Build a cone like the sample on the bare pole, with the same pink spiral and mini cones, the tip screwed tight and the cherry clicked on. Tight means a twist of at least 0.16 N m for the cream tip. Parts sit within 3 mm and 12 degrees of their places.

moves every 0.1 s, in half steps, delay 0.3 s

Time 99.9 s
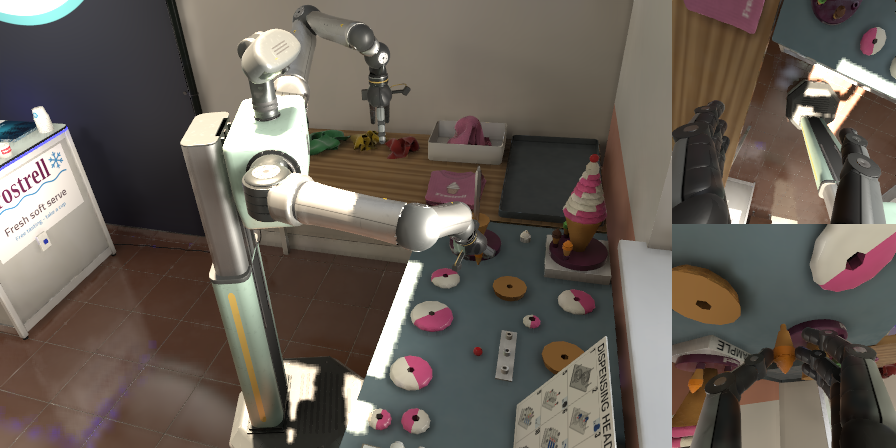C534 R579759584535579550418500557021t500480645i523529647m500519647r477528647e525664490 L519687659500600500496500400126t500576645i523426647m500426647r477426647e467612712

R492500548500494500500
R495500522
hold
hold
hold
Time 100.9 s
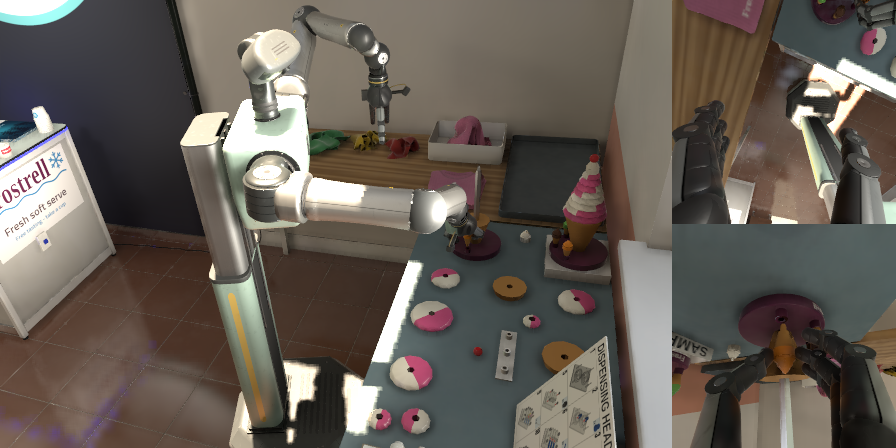C534 R577760604531579553414500551021t500480645i523529647m500519647r477528647e529667504 L519686659500600500496500400126t500576645i523426647m500426647r477426647e467612712

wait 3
R498498496
Re502492504
hold
hold
R498502496
R498506493501500498500
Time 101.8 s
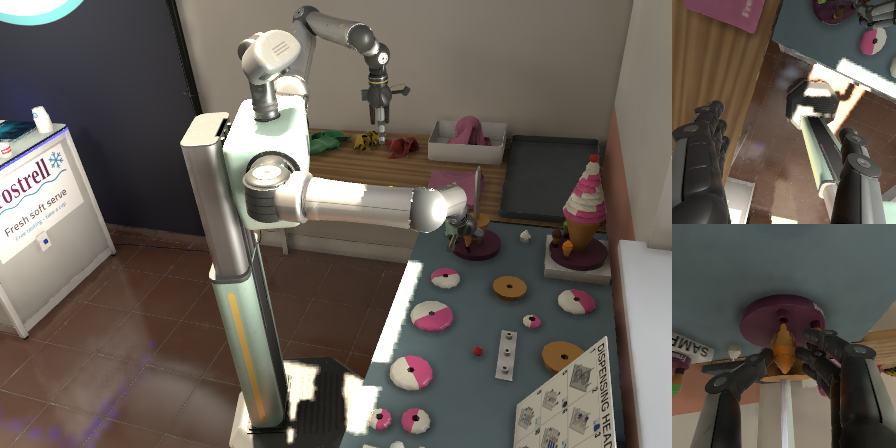C534 R578760604531579553414500551021t500480645i523529647m500519647r477528647e529666504 L519687659500600500496500400126t500576645i523426647m500426647r477426647e467612712

R499506494
R500506500
R500504503
R500504503
R500504500
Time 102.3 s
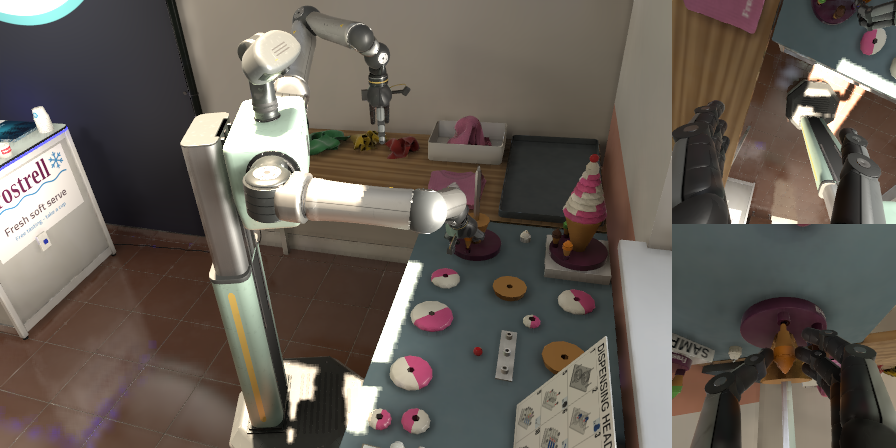C534 R578761604532579553414500551021t500480645i523529647m500519647r477528647e529667503 L519686659500600500496500400126t500576645i523426647m500426647r477426647e467612712

R498506499
hold
hold
hold
hold
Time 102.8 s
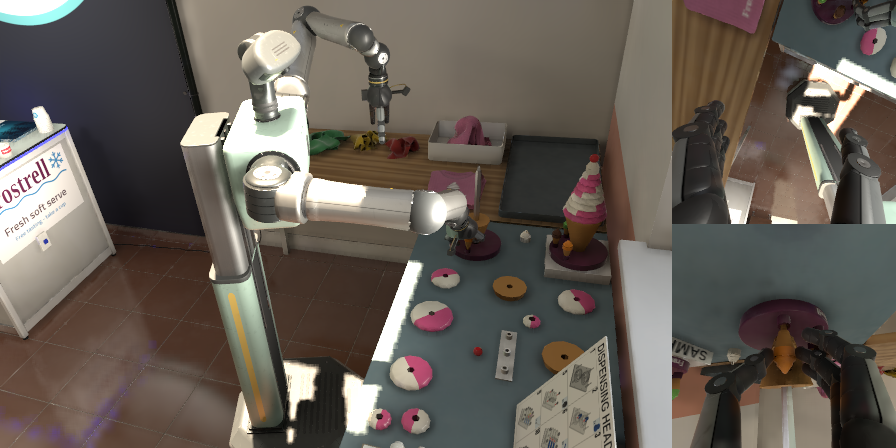C534 R578763604532579553414500551021t500480645i523529647m500519647r477528647e529668505 L519686659500600500496500400126t500576645i523426647m500426647r477426647e467612712

hold
R497502497
R497508497
R498510499
R498506499
R497502497
R497500497
